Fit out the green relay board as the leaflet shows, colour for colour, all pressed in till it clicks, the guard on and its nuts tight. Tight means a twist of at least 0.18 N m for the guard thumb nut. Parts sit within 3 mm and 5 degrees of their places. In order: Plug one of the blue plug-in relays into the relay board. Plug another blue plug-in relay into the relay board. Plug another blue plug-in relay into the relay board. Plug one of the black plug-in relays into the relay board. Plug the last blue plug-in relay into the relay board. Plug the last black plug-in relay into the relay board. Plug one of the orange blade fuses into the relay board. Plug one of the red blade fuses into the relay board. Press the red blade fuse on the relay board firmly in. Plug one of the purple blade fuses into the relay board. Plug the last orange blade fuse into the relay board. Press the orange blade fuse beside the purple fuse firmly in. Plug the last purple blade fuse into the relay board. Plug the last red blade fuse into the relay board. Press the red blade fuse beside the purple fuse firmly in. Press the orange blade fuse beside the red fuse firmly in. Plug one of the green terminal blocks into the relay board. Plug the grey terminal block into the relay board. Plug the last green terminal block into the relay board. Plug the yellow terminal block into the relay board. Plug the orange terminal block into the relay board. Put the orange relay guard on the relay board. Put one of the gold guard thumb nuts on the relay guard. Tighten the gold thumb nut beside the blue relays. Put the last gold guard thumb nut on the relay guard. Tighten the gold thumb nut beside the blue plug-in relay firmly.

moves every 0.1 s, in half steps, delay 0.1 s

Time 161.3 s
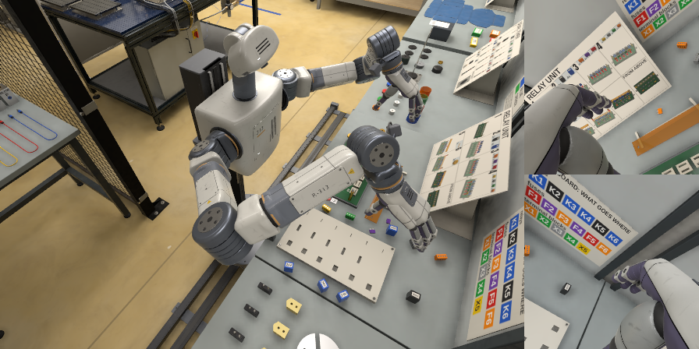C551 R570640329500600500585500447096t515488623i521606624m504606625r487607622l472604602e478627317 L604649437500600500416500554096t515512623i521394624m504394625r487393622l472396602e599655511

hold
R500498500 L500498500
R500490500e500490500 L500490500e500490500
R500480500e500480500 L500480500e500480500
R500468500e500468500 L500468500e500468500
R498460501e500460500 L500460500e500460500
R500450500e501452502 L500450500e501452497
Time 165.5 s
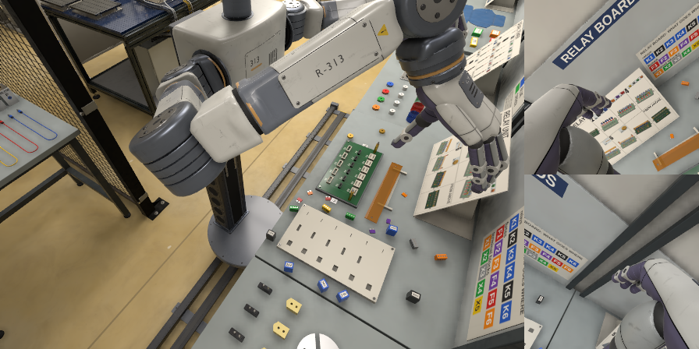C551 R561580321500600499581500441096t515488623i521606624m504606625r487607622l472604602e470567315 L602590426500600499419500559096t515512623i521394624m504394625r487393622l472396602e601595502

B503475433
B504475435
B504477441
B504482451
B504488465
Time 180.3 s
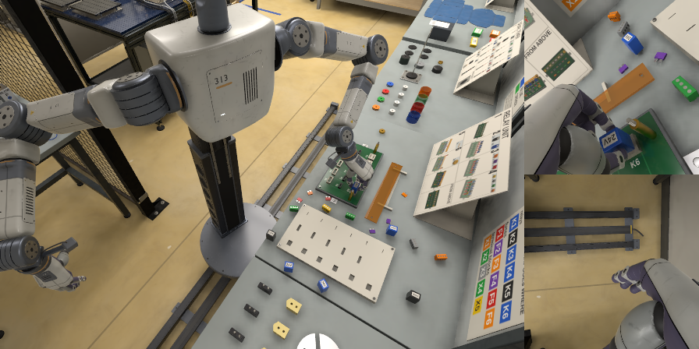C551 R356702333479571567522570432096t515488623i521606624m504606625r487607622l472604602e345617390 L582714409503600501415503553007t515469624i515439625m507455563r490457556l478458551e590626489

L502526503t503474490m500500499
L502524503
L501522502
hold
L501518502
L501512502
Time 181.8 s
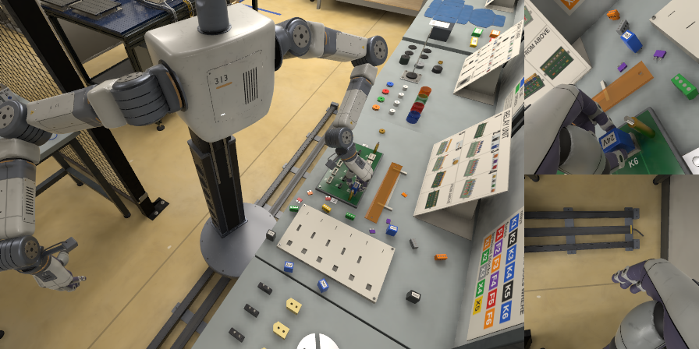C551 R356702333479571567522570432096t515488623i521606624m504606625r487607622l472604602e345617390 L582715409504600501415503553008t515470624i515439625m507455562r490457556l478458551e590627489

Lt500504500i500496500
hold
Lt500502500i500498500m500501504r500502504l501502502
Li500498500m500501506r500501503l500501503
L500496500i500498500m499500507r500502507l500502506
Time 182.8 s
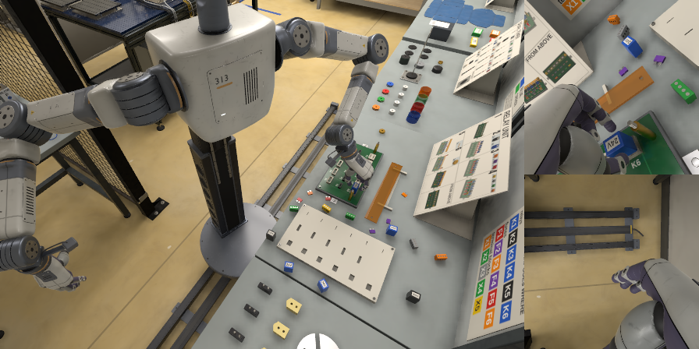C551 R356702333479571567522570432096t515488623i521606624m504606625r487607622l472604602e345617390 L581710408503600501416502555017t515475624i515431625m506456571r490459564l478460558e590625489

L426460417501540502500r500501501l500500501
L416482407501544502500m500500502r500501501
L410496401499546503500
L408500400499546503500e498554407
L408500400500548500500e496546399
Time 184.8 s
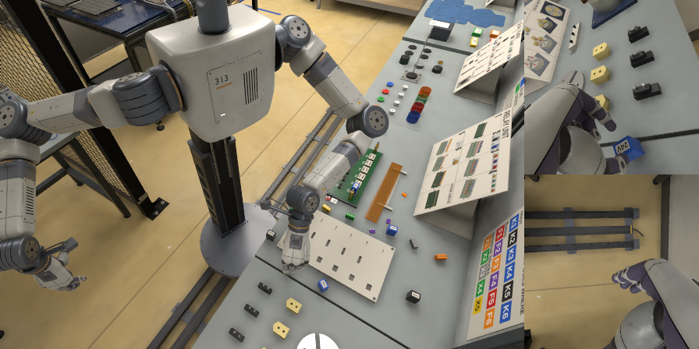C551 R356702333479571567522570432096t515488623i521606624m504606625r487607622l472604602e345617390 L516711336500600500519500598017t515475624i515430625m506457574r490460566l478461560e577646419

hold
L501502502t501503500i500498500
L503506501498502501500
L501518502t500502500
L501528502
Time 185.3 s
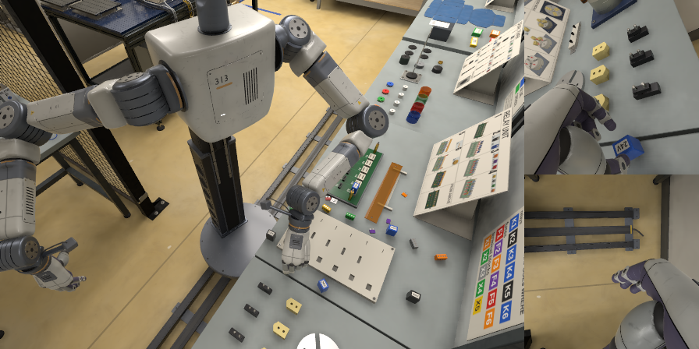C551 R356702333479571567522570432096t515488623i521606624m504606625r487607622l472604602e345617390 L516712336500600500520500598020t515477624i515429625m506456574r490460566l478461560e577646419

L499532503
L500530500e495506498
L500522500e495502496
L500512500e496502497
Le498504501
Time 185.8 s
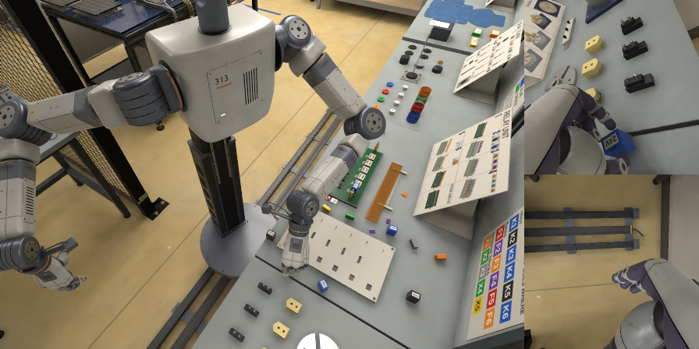C551 R356702333479571567522570432096t515488623i521606624m504606625r487607622l472604602e345617390 L516718336500600499521500598020t515478624i515428625m506456574r490460566l478461560e575648419

hold
hold
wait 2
Lt500496500i500504500
hold
hold
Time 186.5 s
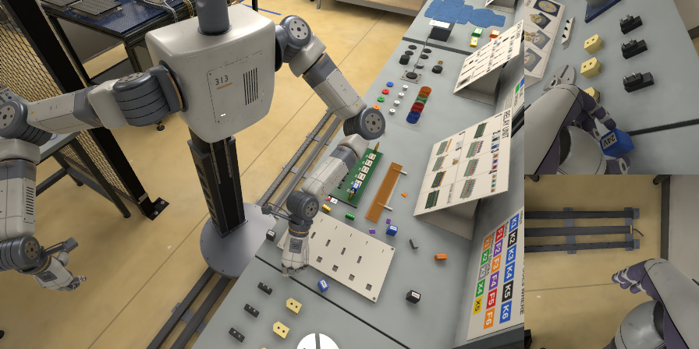C551 R356702333479571567522570432096t515488623i521606624m504606625r487607622l472604602e345617390 L516719336500600499521501598019t515477624i515429625m506456574r490460566l478461560e575649419

Lt500497500i500504500
hold
Lt500497500i500504500
Lt500497500i500504500
Li500504500
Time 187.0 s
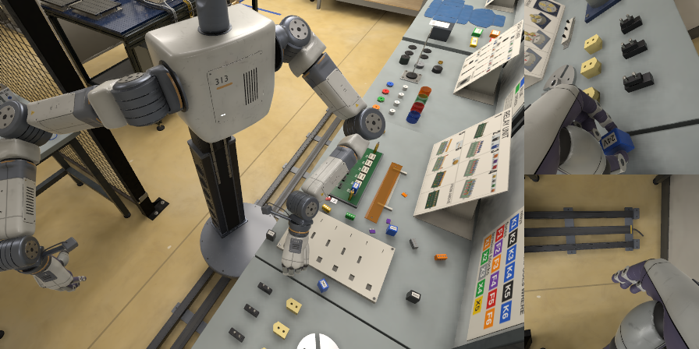C551 R356702333479571567522570432096t515488623i521606624m504606625r487607622l472604602e345617390 L516719336500600499520501598011t515472624i516435625m506456574r490460566l478461560e575649419

Lt500497500i500504500
Lt500499500i500502499
Lt500493498i501507497m500500498r500500499l501500498
Lt501488496i502512496m500500497r500500497
L500498500t501487496i502512496m500500497l501500497
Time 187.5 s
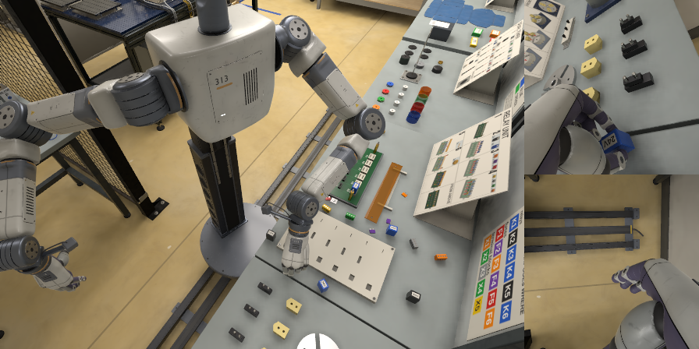C551 R356702333479571567522570432096t515488623i521606624m504606625r487607622l472604602e345617390 L516719336500600499520501598008t515470624i516438625m506456573r490460565l479461559e575649419

L500492500m500500497r500500497
L500480500m500500497r500500497l500500498
L500466500m500500497r500500497l500500498
L500464500m500500497r500500497l500500498
L500472500m500500497r500499497l500499498
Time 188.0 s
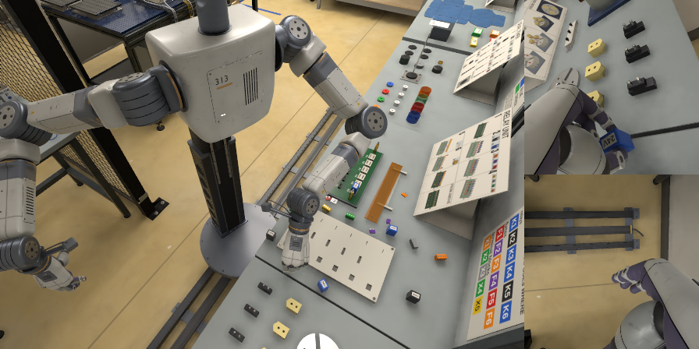C551 R356702333479571567522570432096t515488623i521606624m504606625r487607622l472604602e345617390 L516714336500600499520501598007t515469624i516438625m507456569r490460560l479461555e576648419

L500486500
L500494500m500500497r500499498l500499498
hold
hold
Lm500499498r499499499l500499499
L500498500
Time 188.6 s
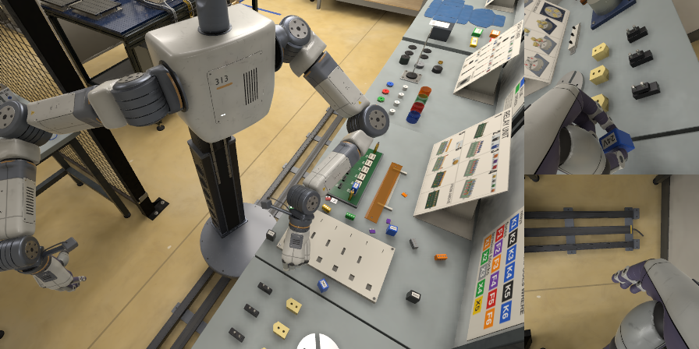C551 R356702333479571567522570432096t515488623i521606624m504606625r487607622l472604602e345617390 L516712336500600499520501598007t515469624i516438625m507456564r490459557l478459552e577646419

L504492503500498500500
L510482510500496500500
L525460529500488500500
L544440551502480499500
L562432573500472500500e551470570
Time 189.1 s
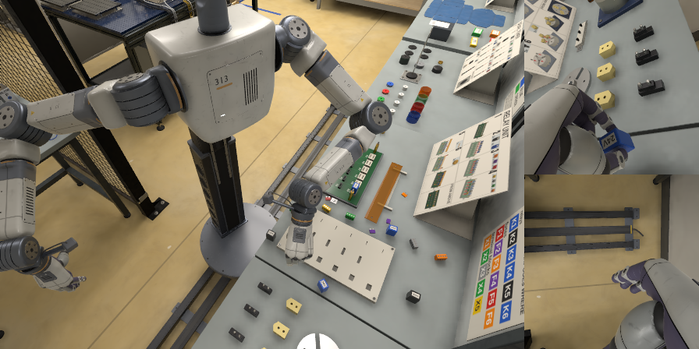C551 R356702333479571567522570433096t515488623i521606624m504606625r487607622l472604602e345617390 L519706340500600499515501599008t515469624i516438625m507455563r490458556l478458551e580645422

L573438585500468500500
L579460593500464500500
L581482597502462499500
L581498597502462499500
L581502597502462499500e520474610
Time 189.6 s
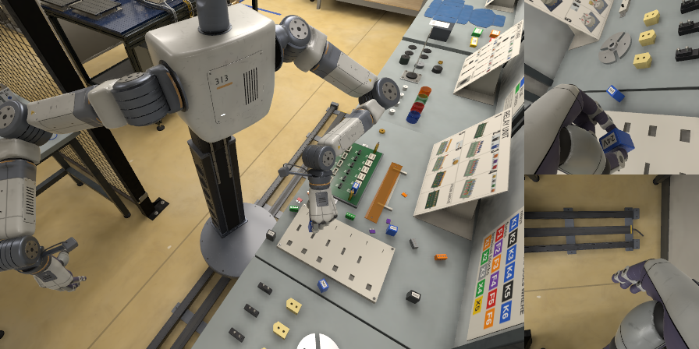C551 R356702333479571567522570432096t515488623i521606624m504606625r487607622l472604602e345617390 L537696361500600499486501599008t515469624i516438625m507455563r490458556l478458551e590640444

L581502597502464499500e517462609
L581500597502464499500e512456608
L583500596500462500500e506450609
L583500596500462500500
L583500596502462499500
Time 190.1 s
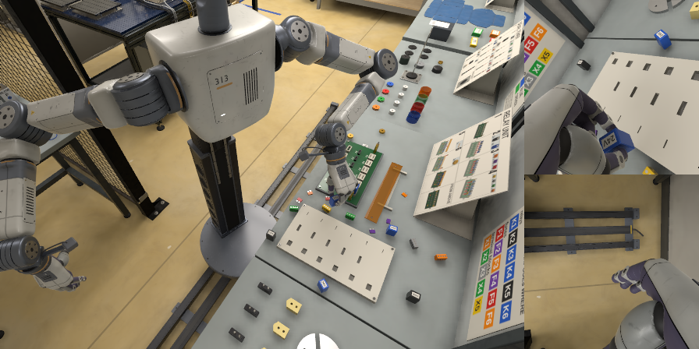C551 R356702333479571567522570432096t515488623i521606624m504606625r487607622l472604602e345617390 L557696385501600500456501590008t515469624i516438625m507455563r490458556l478458551e594631471

L585502595502464499500
L585506595502464499500
L583512596501464497500
L580524595501462497500
L579536593502462499500
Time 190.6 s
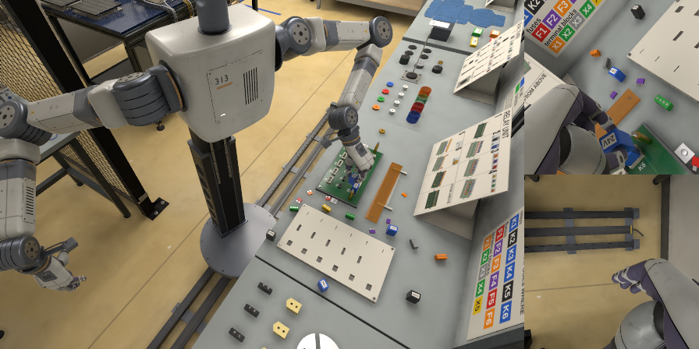C551 R356702333479571567522570432096t515488623i521606624m504606625r487607622l472604602e345617390 L578697409502600500430501572008t515469624i516438625m507455563r490458556l478458551e591615494

L572548584500466500500
L560552570500472500500
L541552548502482499500
L523544529502490499500
L510530513t502488497r500499499
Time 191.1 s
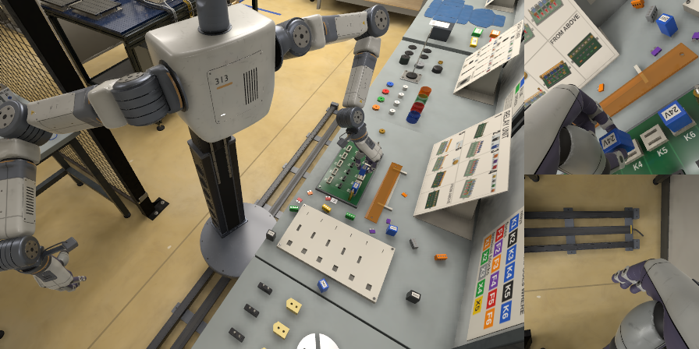C551 R356702333479571567522570432096t515488623i521606624m504606625r487607622l472604602e345617390 L592709426502600501415501553008t515469624i516438625m507455563r490458556l478458551e588608501

L502516503
hold
hold
hold
L503502501
L504506500
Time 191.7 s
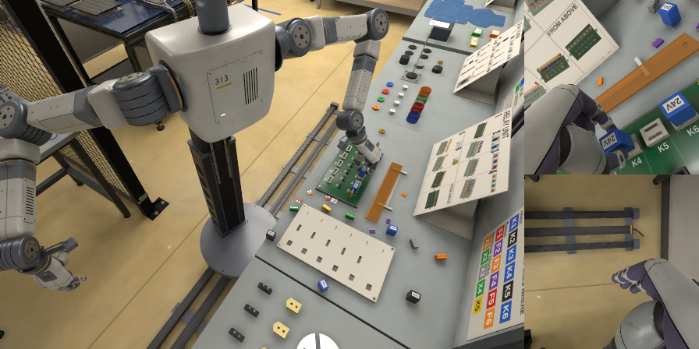C551 R356702333479571567522570432096t515488623i521606624m504606625r487607622l472604602e345617390 L593712427502600502415501553008t516469624i516438625m507455563r490457556l478458551e588610500

L504508500
L502508499
L500508500
L500508500
hold
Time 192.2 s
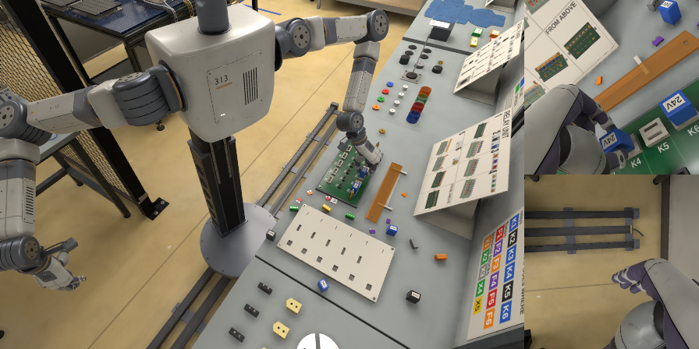C551 R356702333479571567522570432096t515488623i521606624m504606625r487607622l472604602e345617390 L593713427502600501415501553007t516469624i516438625m507455563r490457556l478458551e588611500

hold
L503508501t502484495i502514496
L503512501t503476491i504523491
L502520499t503474490i504524490
L500526500t502474490i502526489
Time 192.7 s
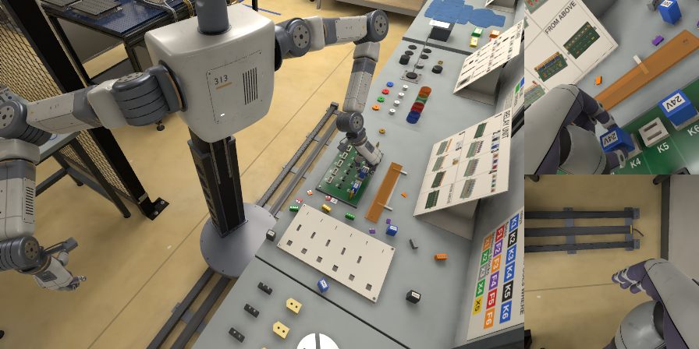C551 R356702333479571567522570432096t515488623i521606624m504606625r487607622l472604602e345617390 L594714427502600501415501553006t517468623i520439625m507455563r490457556l478458551e588611500

L501528502501500502500
L505526504
L504524503
L504522503
L504518503
L504512503
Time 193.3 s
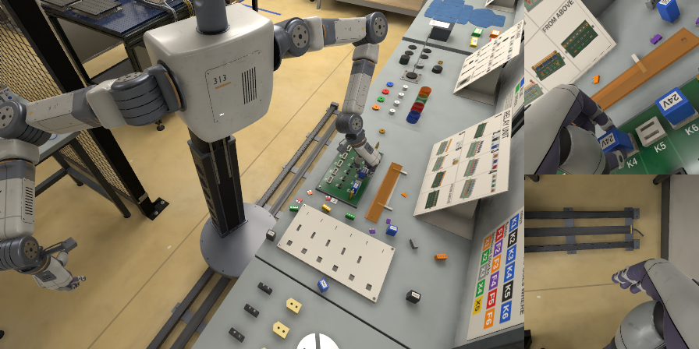C551 R356703333479571567522570432096t515488623i521606624m504606625r487607622l472604602e345617390 L593715426502600501415501553007t515469624i516440625m507455563r490457556l478458551e588612499

L504508503
L503506501
L503506501
hold
L501506502
hold
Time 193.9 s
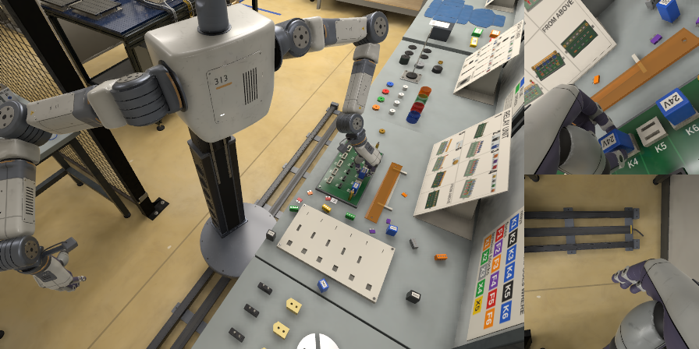C551 R356702333479571567522570432096t515488623i521606624m504606625r487607622l472604602e345617390 L593715426501600501415501553007t515470624i516440625m507455563r490457556l478458551e588612499

hold
Lt501486496i502513496
Lt501500500i500501500
Lt500502500i500498500
Lt500504500i500496500
Lt500505500i500494500m500500502r500501502l500501501
Li500494500m500503504r500503503l500500503
L500500500t500502500m500501506r500502506l501502505
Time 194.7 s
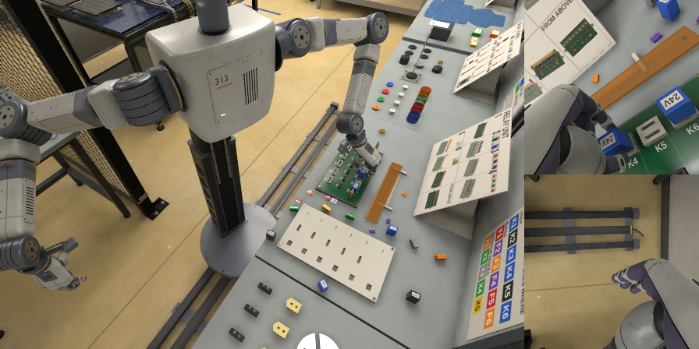C551 R356702333479571567522570432096t515488623i521606624m504606625r487607622l472604602e345617390 L594716427501600502415500553014t515474624i516435625m507455563r490458556l478459551e588612499

Lm500500506r500501504l501501503
L500496500m500500506l501502503
L500488500m499500505r500500502l501501503
L499468498500502500500m499500502
L498444497500504500500t500499500m500499502r500500502l500500502
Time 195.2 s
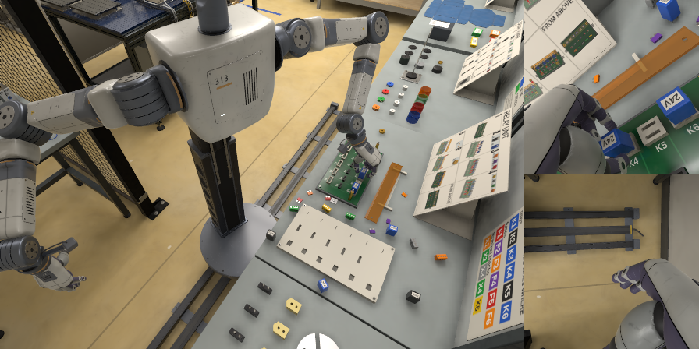C551 R356702333479571567522570433096t515488623i521606624m504606625r487607622l472604602e345617390 L594715427501600502415500553017t515476624i516431625m506457572r490460562l479461557e588612499

L491434480500512500500i499500500r500500502
L480442456500524500500m500500501r500500502l500500501
L465462428498542501500r500500502
L451482404498556501500
L442494388500566500500e521548452
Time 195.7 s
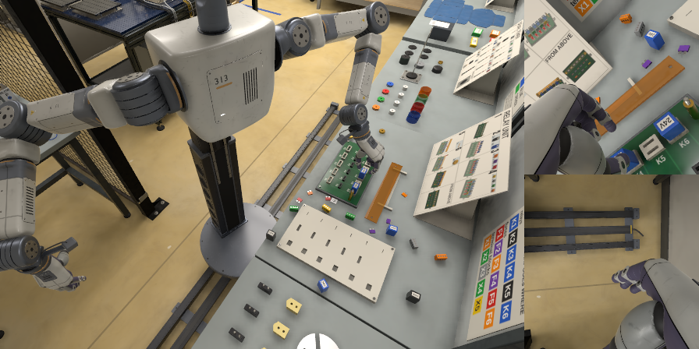C551 R356702333479571567522570432096t515488623i521606624m504606625r487607622l472604602e345617390 L590702419501600501424500565017t515476624i515431625m506457574r490460565l479461559e588607501

L441498382500570500500e526550435
L442498379500572500500
L442500379498572501500
L439502378498572501500
L439502378498572501500
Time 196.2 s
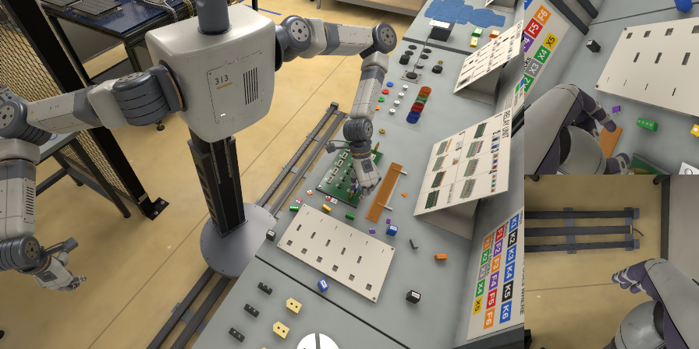C551 R356702333479571567522570433096t515488623i521606624m504606625r487607622l472604602e345617390 L576701391501600501473500596017t515475624i515431625m506457574r490460566l479461559e594619485

L439500378500572500500e525512369
L440498380500570500500
L440496380500570500500
L441498382500570500500
L441500382500572500500
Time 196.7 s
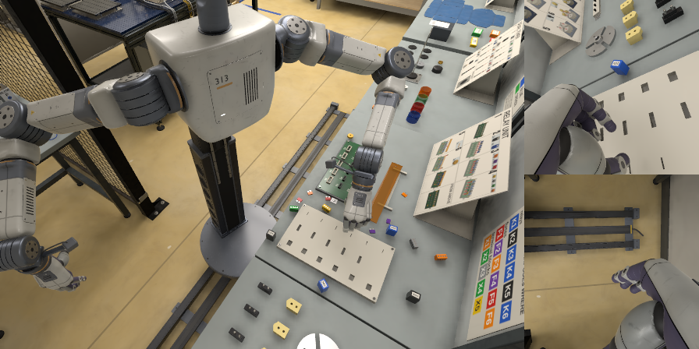C551 R356702333479571567522571433096t515488623i521606624m504606625r487607622l472604602e345617390 L561702361501600500532500595017t515475624i515431625m506457574r490460566l479461559e599622453

L441500382500572500500
L438504381499570503500
L441512386499568503500
L446526404499560503500
L459542427498544501500
